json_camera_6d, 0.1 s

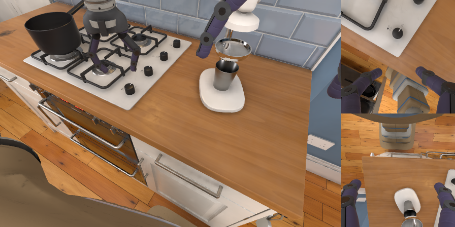R 107 -56 192, 0 63 78, -87 -38 31, 126, tips 0 -74 146, 0 74 147. L -142 -126 462, 0 64 77, 100 -6 6, 59, tips 0 40 146, 0 -36 147. Camera 441, 0 -63 -78
{"right": {"position": [0.107, -0.056, 0.192], "rotation": [-0.491, 0.678, -0.548, -0.871, -0.381, 0.309], "gripper": 0.126, "thumb": [0.000, -0.074, 0.146], "index": [0.000, 0.074, 0.147]}, "left": {"position": [-0.142, -0.126, 0.462], "rotation": [-0.085, -0.769, 0.633, 0.996, -0.064, 0.056], "gripper": 0.059, "thumb": [0.000, 0.040, 0.146], "index": [0.000, -0.036, 0.147]}}

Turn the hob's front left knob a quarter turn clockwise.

{"right": {"position": [0.107, -0.056, 0.192], "rotation": [-0.491, 0.678, -0.548, -0.871, -0.381, 0.309], "gripper": 0.126, "thumb": [0.000, -0.074, 0.146], "index": [0.000, 0.074, 0.147]}, "left": {"position": [-0.147, -0.131, 0.516], "rotation": [-0.215, -0.764, 0.609, 0.977, -0.167, 0.135], "gripper": 0.040, "thumb": [0.000, 0.034, 0.145], "index": [0.000, -0.029, 0.146]}}
